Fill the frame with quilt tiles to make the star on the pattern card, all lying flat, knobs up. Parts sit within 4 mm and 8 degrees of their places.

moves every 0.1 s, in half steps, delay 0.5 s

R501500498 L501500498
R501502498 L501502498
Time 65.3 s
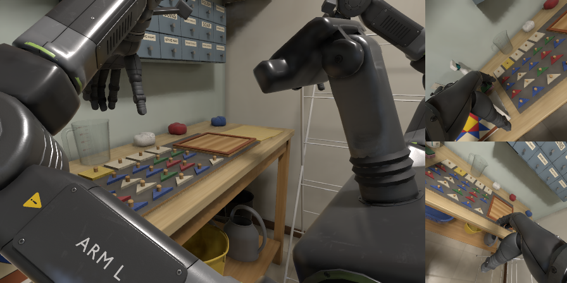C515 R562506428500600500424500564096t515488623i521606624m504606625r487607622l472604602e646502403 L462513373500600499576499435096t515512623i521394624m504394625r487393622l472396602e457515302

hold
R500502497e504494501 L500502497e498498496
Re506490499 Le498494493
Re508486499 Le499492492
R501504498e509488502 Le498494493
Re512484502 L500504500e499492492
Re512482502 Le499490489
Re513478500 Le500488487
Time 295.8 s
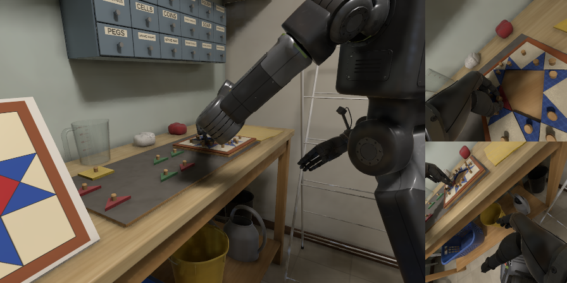C515 R593576468429545446463542583096t515488623i521606624m504606625r487607622l472604602e704543431 L500563499500600499582500443007t515470625i516438626m507456568r490459561l478460556e509526407

Ll501501501
L500500500i500501500r500500501
L500498500
L500496500
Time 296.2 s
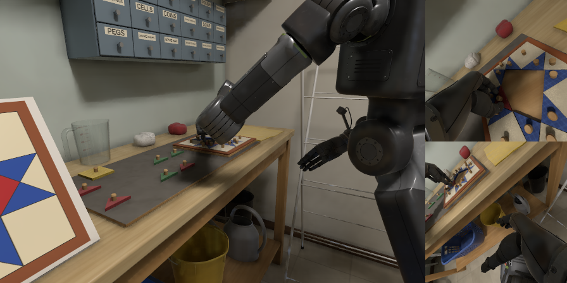C515 R593576468429545446463542583096t515488623i521606624m504606625r487607622l472604602e704543431 L500563499500600499583500444010t515471625i515434625m507457573r490460565l478460559e509526407

L500496500
hold
hold
hold
L500492500
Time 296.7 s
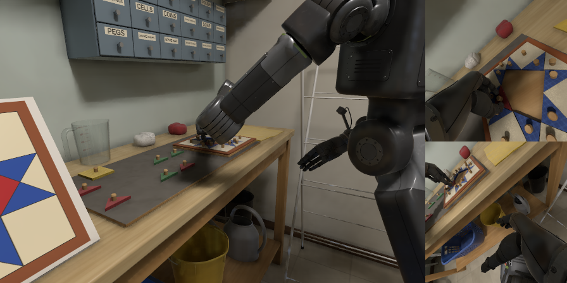C515 R593576468429545446463542583096t515488623i521606624m504606625r487607622l472604602e704543431 L500563499500600499583500444011t515472625i515435625m507456574r490460566l479461560e509526407

L500482500
L498468494
L493464481
L482472451
L471488417500498500500e464482419
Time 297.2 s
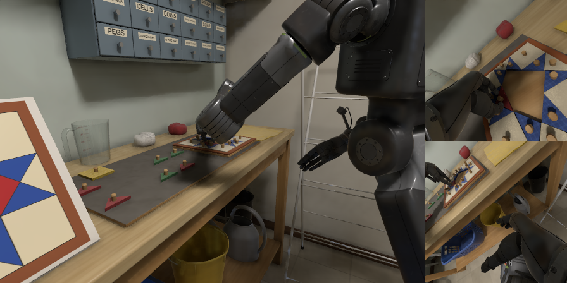C515 R593576468429545446463542583096t515488623i521606624m504606625r487607622l472604602e704543431 L500562499500600499583500444011t515472625i515435625m507456574r490460566l479461560e508526407

L462500384e457470384
L453502362499496498500
L452504352
L452504353497496499500
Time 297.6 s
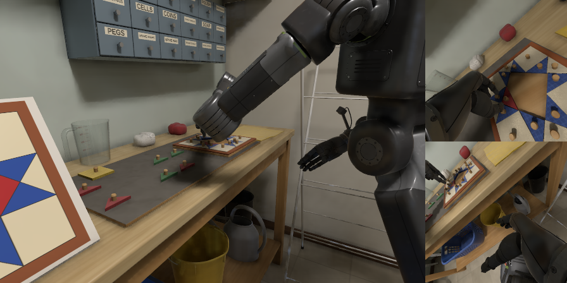C515 R593576468429544446463542583096t515488623i521606624m504606625r487607622l472604602e704543431 L498555495500600500583500444011t515472625i515435625m507456574r490460566l479461560e506524404

L460502378
L463500401500496500500
L474508429500498500500e479386444
L486520456e487426477
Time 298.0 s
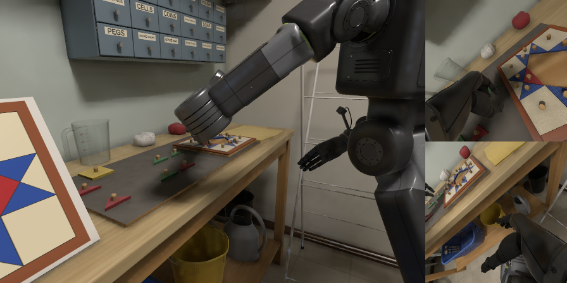C515 R593576467429544446463542583096t515488623i521606624m504606625r487607622l472604602e704543431 L489555468500600500584500445011t515472625i515435625m507456574r490460566l479461560e497515376

L494526479e498478490
L497522492e503504497
L499514498
hold
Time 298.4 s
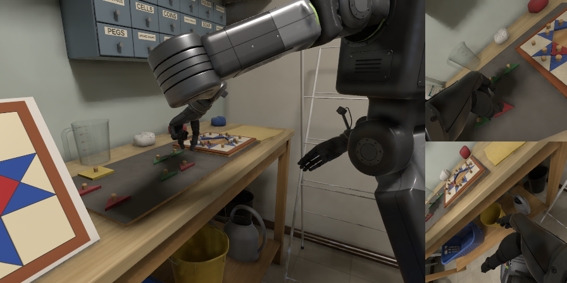C515 R593576467429545446463542583096t515488623i521606624m504606625r487607622l472604602e704543431 L482556446500600500585500447011t515472625i515435625m507456574r490460566l479461560e492491356

hold
hold
L501512502
L501524502
